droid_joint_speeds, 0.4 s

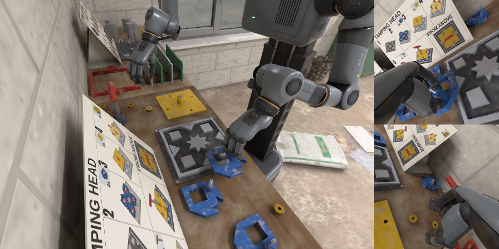R joints 43 88 -69 126 41 -40 58, 532 -253 914, 0 0 -100, 97 26 0, 44, tips 17 17 123, 26 77 124, 6 77 124, -15 77 121. L joints 1 18 -18 120 7 -79 18, 524 200 875, 1 2 -100, -99 13 -1, 7, tips 16 -34 122, 25 -65 125, 6 -51 123, -13 -54 121. Torso joints 676. Camera 906 402 1324, -51 -55 -66, -75 66 2

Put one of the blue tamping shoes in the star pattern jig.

[-0.01, 0.00, 0.00, -0.01, -0.01, 0.00, 0.00, 0.54, 0.000, 0.000, 0.000, 0.000, 0.000, 0.000, 0.000, 0.000, 0.000, 0.000, 0.000, 0.000, 0.27, -0.21, -0.52, -0.20, -0.44, -0.11, 0.37, 1.00, -0.001, -0.005, -0.003, 0.000, 0.005, -0.002, 0.000, 0.004, -0.002, 0.000, 0.003, -0.001, 0.003]
